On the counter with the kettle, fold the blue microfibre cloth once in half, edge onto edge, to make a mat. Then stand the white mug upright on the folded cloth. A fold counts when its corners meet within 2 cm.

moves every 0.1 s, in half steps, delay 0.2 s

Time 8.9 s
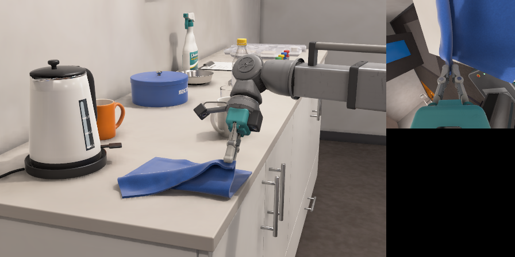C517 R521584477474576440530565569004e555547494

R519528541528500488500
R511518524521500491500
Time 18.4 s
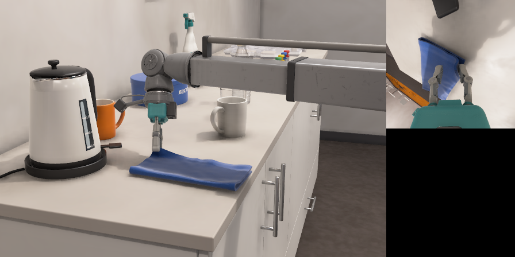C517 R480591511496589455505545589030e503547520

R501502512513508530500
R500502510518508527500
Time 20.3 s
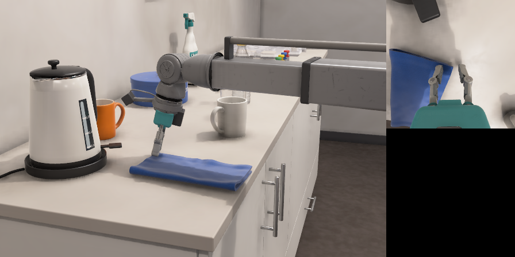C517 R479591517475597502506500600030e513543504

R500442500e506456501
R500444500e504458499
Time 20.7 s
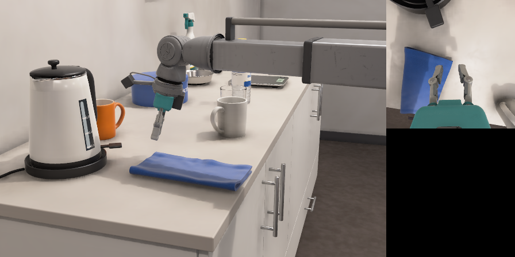C517 R479581517473596502506500600030e513532504

R500444500e502458500
R500450500e500458500
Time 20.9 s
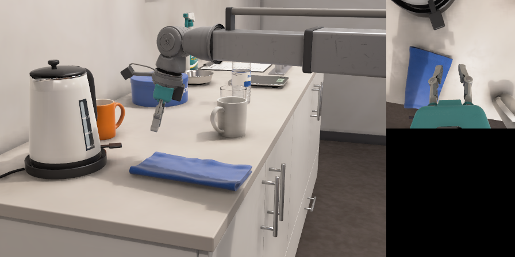C517 R479576517474596502506500600030e513527504

R500460500e496460501
R500478500
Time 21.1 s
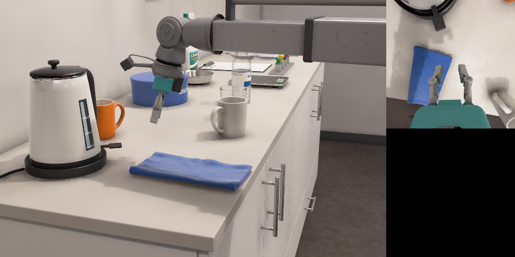C517 R479571517474596502506500600030e513522504

hold
hold
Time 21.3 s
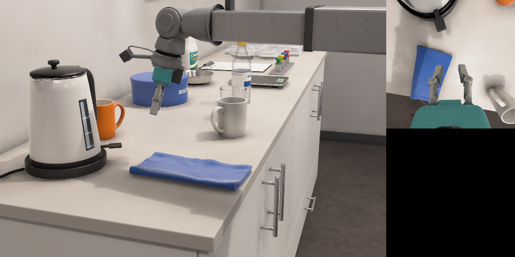C517 R479567517475597502506500600030e513519504

R522502516500498498500
R546502535501496494500
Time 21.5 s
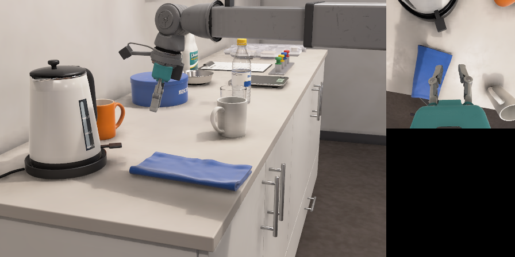C517 R479567517475597502506500600030e513520504

R566504551500494490500
R578504559501492487500
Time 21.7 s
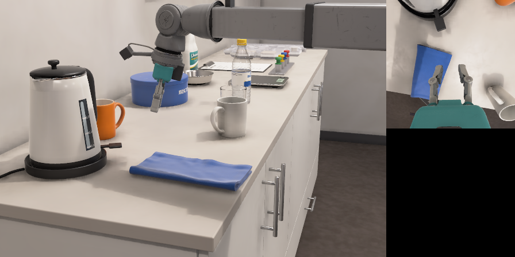C517 R482567519476597501505500600030e516520508

R583504562501492487500
R585504564501492485500
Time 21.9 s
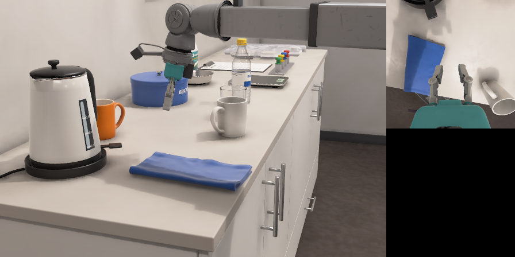C517 R490568526480598501502499600030e522520513

R583504564501492485500
R583504564499492486500
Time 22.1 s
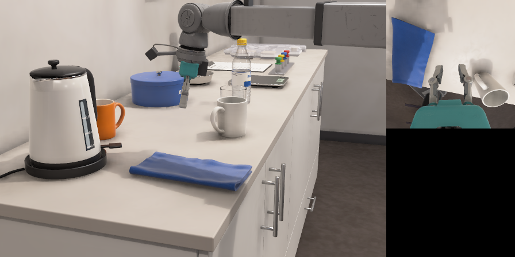C517 R499568532485599501499499600030e528520520

R583502564499492486500
R581500562501492487500
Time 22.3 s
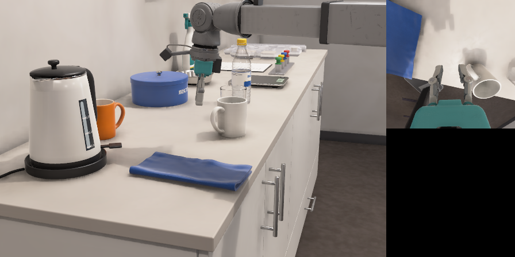C517 R509568540490600501496499600030e534520526

R566500549500494490500
R546500535500496492500
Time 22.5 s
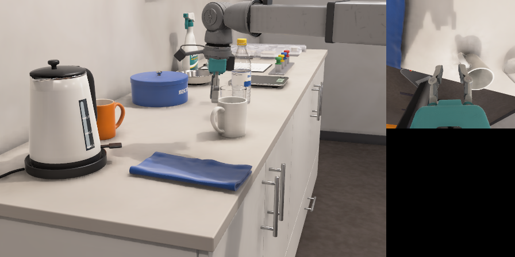C517 R518569547495600500493500600030e541520532

R523500520501498494500
hold
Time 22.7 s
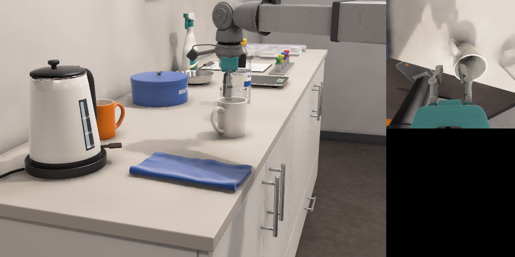C517 R525569552498600500490500600030e544520536

R500500500
hold
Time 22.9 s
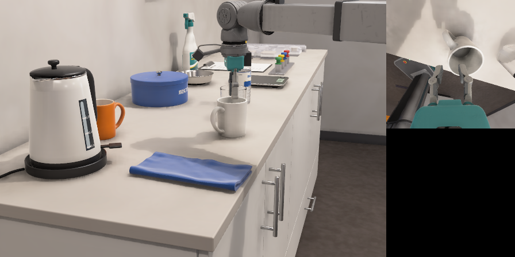C517 R526569553500600500490500599030e544520537

hold
hold
R500504500
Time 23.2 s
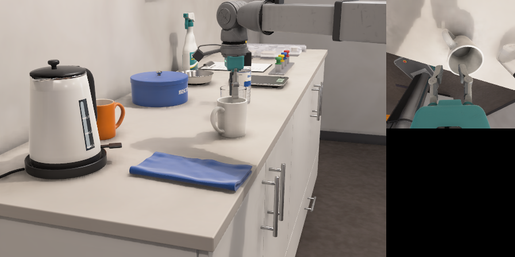C517 R526569553500600500490500599030e544520537

R500518500e502518500
R500534500e500534500
R500544500e500542500
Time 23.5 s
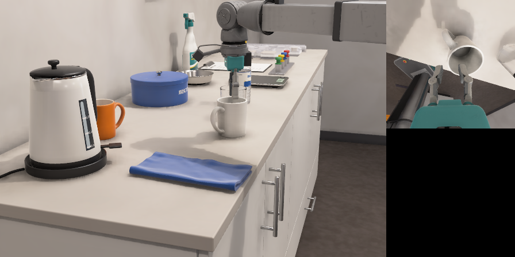C517 R526569553500600500490500599030e544521537

R500546500e500544500
R500538500e500538500
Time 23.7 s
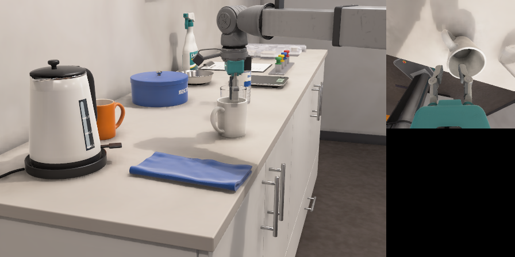C517 R526574553500600500490500599030e544526537

R500520500e500520500
hold
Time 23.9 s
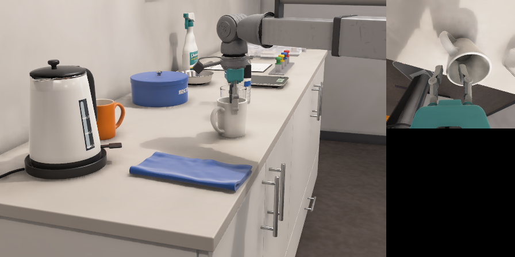C517 R526579553500600500490500599030e544531537

hold
R500500500500500500470
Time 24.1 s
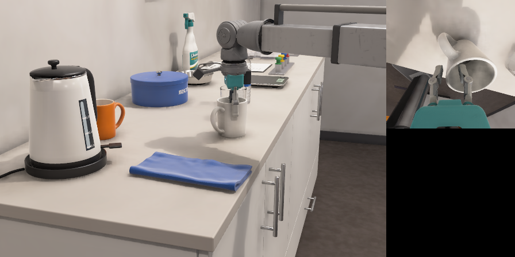C517 R526580553500600500490500599030e544531537

hold
hold
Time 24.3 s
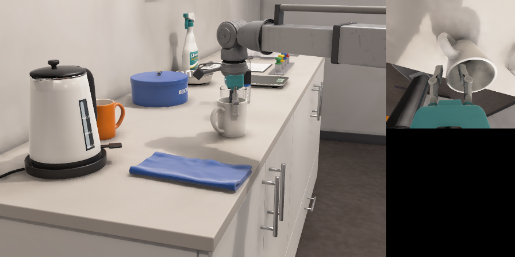C517 R526580553500600500490500599030e544531537

hold
hold
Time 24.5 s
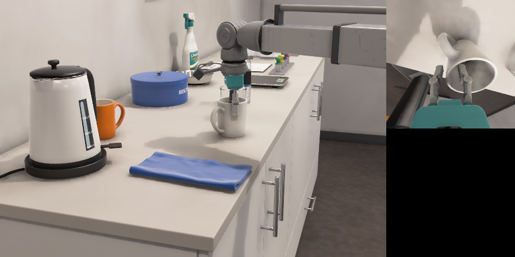C517 R526580553500600500490500599023e544532537

hold
hold
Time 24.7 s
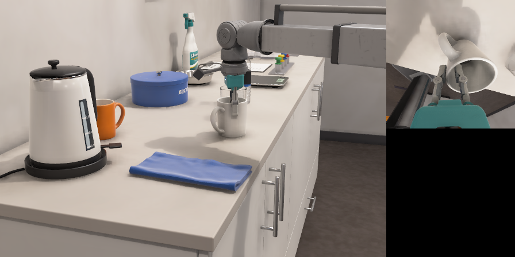C517 R527580553500600500490500599007e544532537

hold
hold
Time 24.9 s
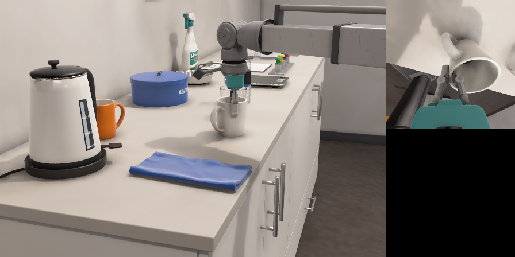C517 R527580553500600500490500599006e544532537

hold
R500498500
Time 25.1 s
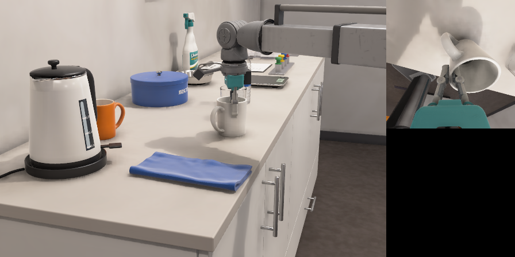C517 R527580553500600500490500599005e544532537

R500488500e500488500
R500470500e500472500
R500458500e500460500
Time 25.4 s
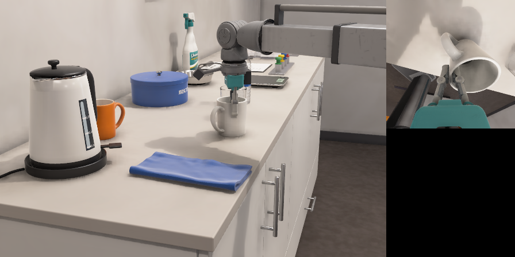C517 R526580553500600500490500599005e544531537

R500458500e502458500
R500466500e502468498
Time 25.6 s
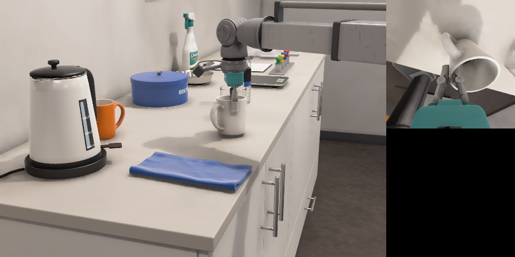C517 R526576553500600500490500599005e544526537

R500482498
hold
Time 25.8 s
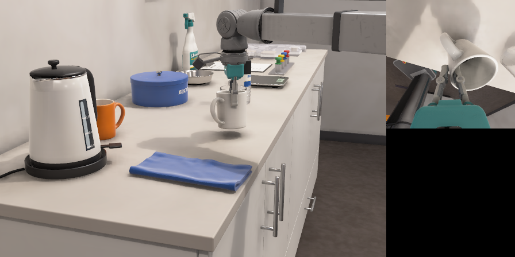C517 R526572553500600500490500599010e544522537

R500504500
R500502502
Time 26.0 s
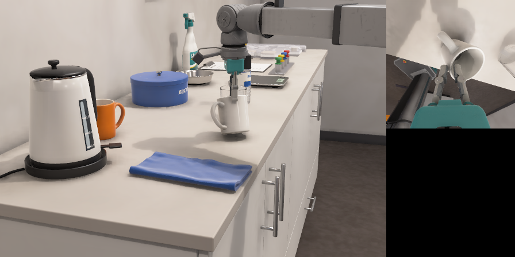C517 R526570553500600500490500599012e544522537

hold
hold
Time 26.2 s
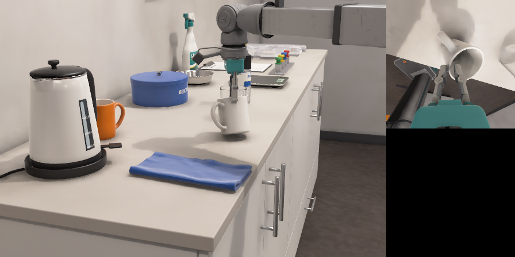C517 R526571553500600500490500599014e544522537

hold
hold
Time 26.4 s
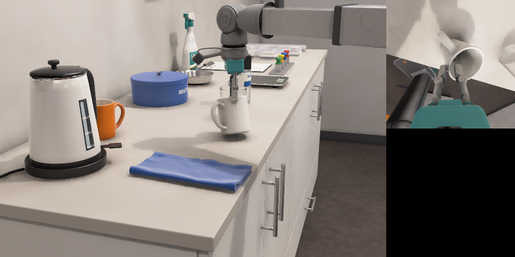C517 R526571553500600500490500599015e544522537

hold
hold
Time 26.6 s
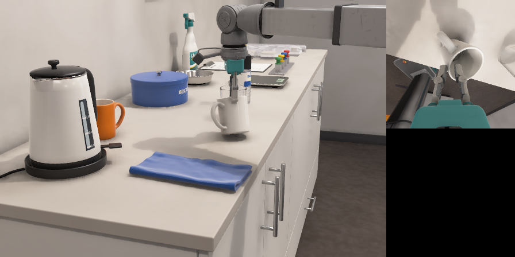C517 R526571553500600500490500599012e544522537

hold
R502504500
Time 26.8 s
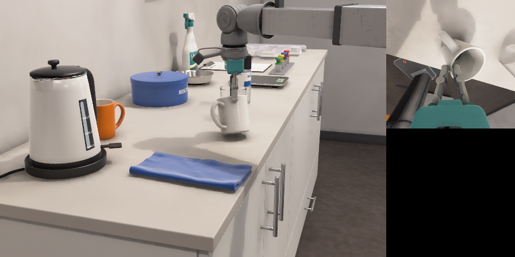C517 R526571553500600500490500599007e544522537

R500514500e502514500
R500522500e500522500
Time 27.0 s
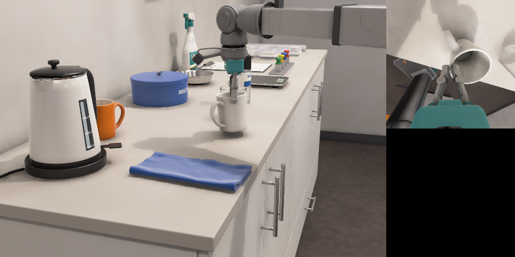C517 R526571553500600500490500599005e544522537

R500518498e502518498
hold
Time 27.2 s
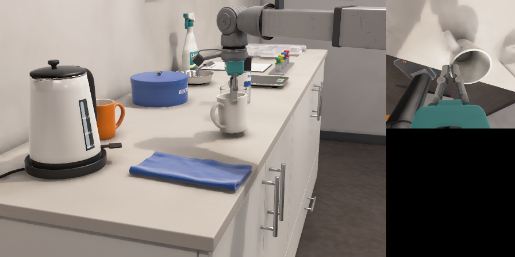C517 R526573553500600500490500599005e544525537

hold
R498500502
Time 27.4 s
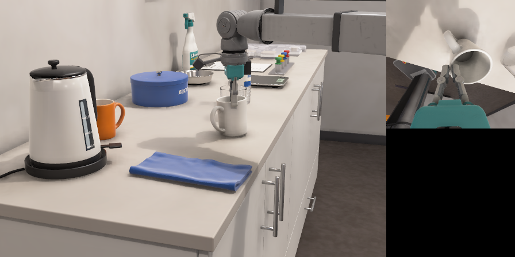C517 R527574553500600500490500599005e544526536

hold
hold
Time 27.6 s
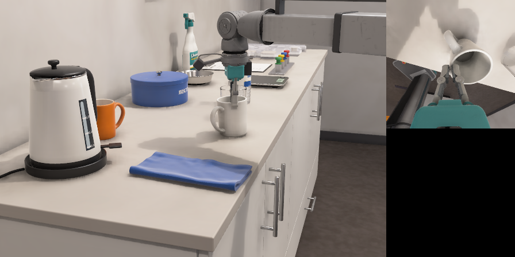C517 R527574553500600500490500599005e544526536

hold
R498504502
R498508502
hold
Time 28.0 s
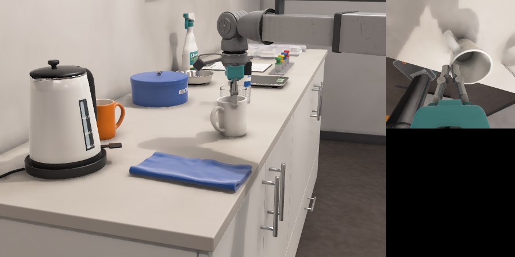C517 R527574553500600500490500599005e544526537

hold
hold
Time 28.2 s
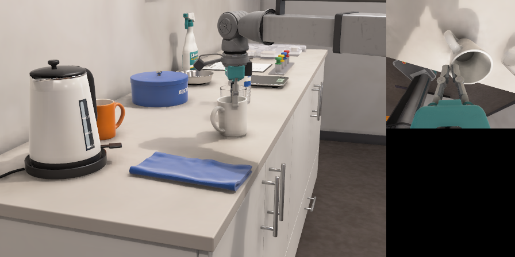C517 R527575553500600500490500599005e545527536

R493504504500500500524
hold
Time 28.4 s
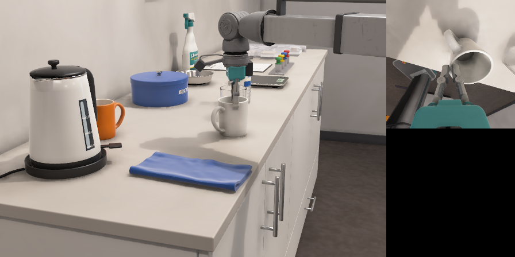C517 R527575553500600500490500599005e545527536

hold
hold
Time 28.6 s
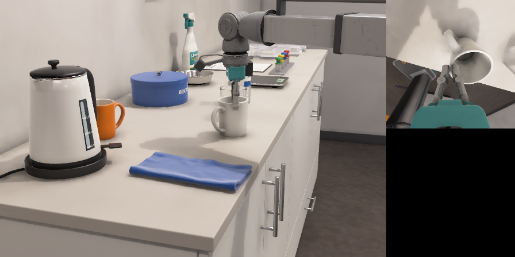C517 R527575553500600500490500599008e544527536

hold
hold
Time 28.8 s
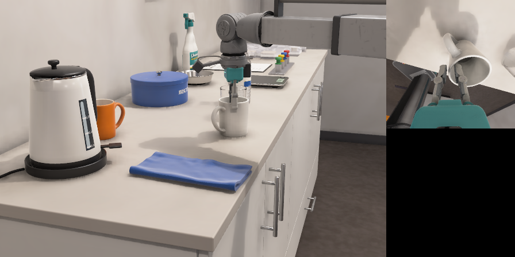C517 R526575553500600500490500599023e544527537

hold
hold
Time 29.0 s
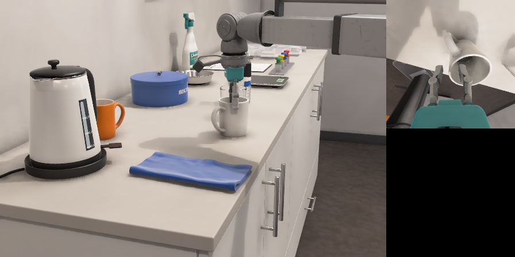C517 R526576553500600500490500599030e544527537

hold
R500504500
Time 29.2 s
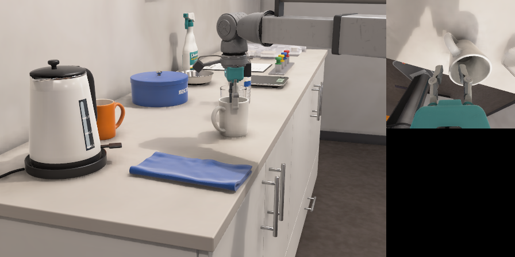C517 R526575553500600500490500599030e544527537

R500514500e500516502
R500526500e500526502
R500526500e500526500
